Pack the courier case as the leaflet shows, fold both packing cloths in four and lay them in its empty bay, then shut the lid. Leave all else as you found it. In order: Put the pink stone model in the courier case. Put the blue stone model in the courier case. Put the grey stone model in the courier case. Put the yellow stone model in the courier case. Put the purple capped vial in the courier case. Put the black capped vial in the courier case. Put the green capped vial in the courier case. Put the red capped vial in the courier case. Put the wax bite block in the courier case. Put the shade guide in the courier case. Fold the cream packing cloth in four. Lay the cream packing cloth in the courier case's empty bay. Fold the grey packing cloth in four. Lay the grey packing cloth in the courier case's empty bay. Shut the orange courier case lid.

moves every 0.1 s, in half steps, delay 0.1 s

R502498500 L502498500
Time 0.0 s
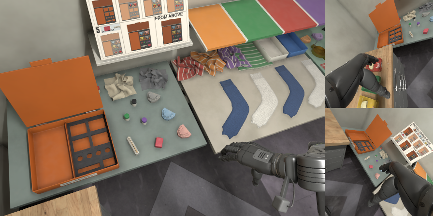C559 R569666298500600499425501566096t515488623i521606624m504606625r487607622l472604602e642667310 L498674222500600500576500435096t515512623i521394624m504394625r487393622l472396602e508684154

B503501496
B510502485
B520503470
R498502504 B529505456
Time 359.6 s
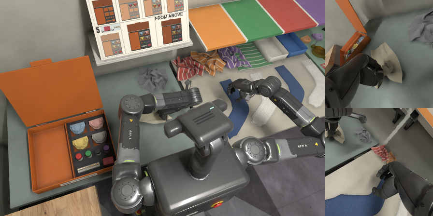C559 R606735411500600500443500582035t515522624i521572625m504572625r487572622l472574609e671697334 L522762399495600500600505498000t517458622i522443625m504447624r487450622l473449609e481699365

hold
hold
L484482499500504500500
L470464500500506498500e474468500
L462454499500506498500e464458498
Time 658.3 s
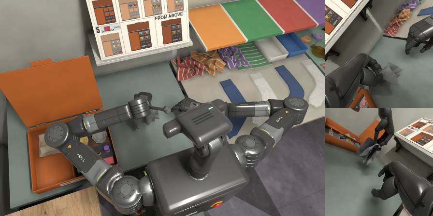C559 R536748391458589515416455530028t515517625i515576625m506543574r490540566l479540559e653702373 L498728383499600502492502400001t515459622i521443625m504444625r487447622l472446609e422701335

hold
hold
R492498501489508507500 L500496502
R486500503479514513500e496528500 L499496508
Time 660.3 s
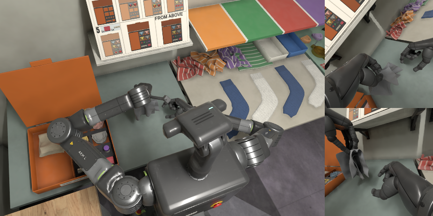C559 R521751395420559488470476592028t515517625i515576625m506543574r490540566l479540559e644740363 L497724393499600502492502400001t515459622i521443625m504444625r487447622l472446609e424699338

R484504503475518516500e464558464 L497494510
R484504503475518514500e461558459 L499494508
R484502503475518514500e455558455 L499492508
R484502503477516515500e453554455 L499492508
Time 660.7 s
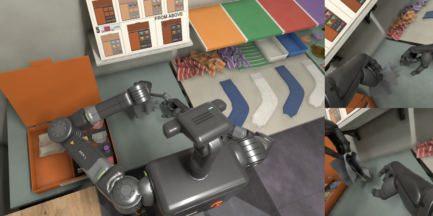C559 R518752396412547490484492598028t515517625i515576625m506543574r490540566l479540559e637752355 L497723395499600502492502400001t515459622i521443625m504444625r487447622l472446609e425698338

R490502501485510509500e470536470
hold
hold
hold
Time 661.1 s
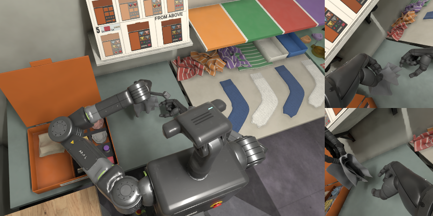C559 R516752397409541491490501600028t515517625i515576625m506543574r490540566l479540559e630759349 L497722396499600502492502400001t515459622i521443625m504444625r487447622l472446609e425698339

hold
hold
hold
L500498500
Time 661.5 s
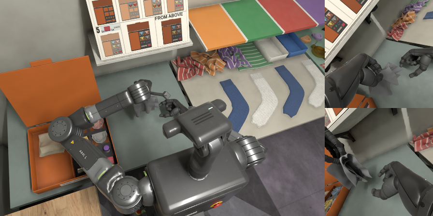C559 R516752397409541491490500600028t515517625i515576625m506543574r490540566l479540559e630759349 L497722396499600502492502400001t515459622i521443625m504444625r487447622l472446609e425698339

hold
hold
hold
hold
hold
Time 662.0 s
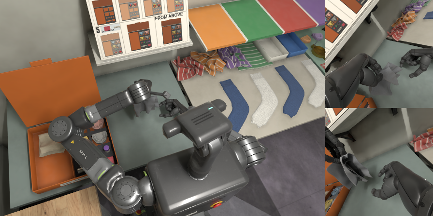C559 R516752397409541491490500600028t515517625i515576625m506543574r490540566l479540559e630759349 L497722396499600502492502400001t515459622i521443625m504444625r487447622l472446609e425698339

R488498499
R476498500e466522494
R472500502e457528489
R472500500e459524489 L498498498
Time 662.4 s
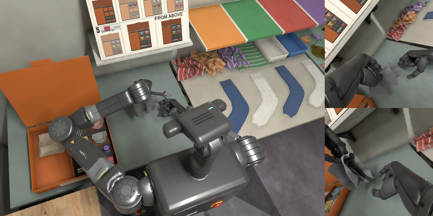C559 R513752397409541491490500600028t515517625i515576625m506543574r490540566l479540559e627761349 L497722396499600502492502400001t515459622i521443625m504444625r487447622l472446609e425698339

R474498500e461522489
R476500500e459522487
R476500502e457522485
R474498502e453522485
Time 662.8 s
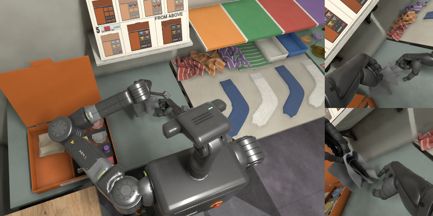C559 R507752397409541491490500600028t515517625i515576625m506543574r490540566l479540559e618766346 L497722396499600502492502400001t515459622i521443625m504444625r487447622l472446609e425698339

R474498502e451520483
R474500502e451520481
R474500502e447518476
R474502500e444518470
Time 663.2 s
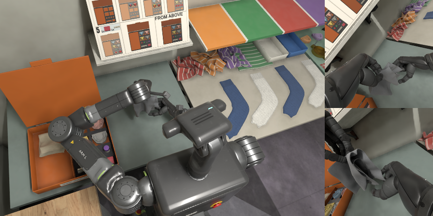C559 R502752398409541491490500600028t515517625i515576625m506543574r490540566l479540559e608771343 L497722396499600503492502400001t515459622i521443625m504444625r487447622l472446609e425698339

R502498500
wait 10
L506498500
L512498501
L516498501
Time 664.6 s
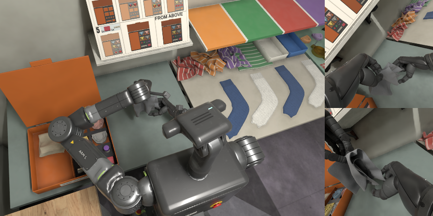C559 R502752398409541491490500600028t515517625i515576625m506543574r490540566l479540559e608771343 L497722396499600502492502400001t515459622i521443625m504444625r487447622l472446609e425698339

L518500501
L518500499
L514500499
L508498499
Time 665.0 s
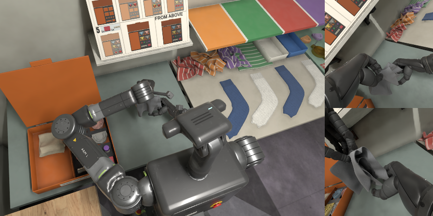C559 R502752398409541491490500600028t515517625i515576625m506543574r490540566l479540559e608771343 L500723397499600502492502400001t515459622i521443625m504444625r487447622l472446609e428698342

L504498500
hold
hold
hold
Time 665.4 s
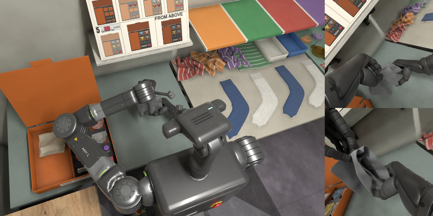C559 R502752398409541491490500600028t515517625i515576625m506543574r490540566l479540559e608771343 L501723397499600503492502400001t515459622i521443625m504444625r487447622l472446609e428698342

hold
hold
L502498498
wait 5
Rt500502499i500499500
Rt500508499i500494500
Rt500512500i500488500
Ri500488500
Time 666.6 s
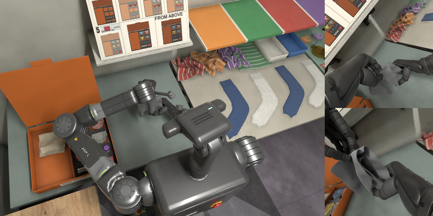C559 R502752398409541491490500600022t515521624i515573625m506543574r490540566l479540559e608771343 L501723397499600502492502400001t515459622i521443625m504444625r487447622l472446609e428698342

Rt500504500i501494500
Rt500504499i501495499m500500499r500500499
Rt499502500i500497500m499500500r500499500
Rt500501500i500498500r500499500
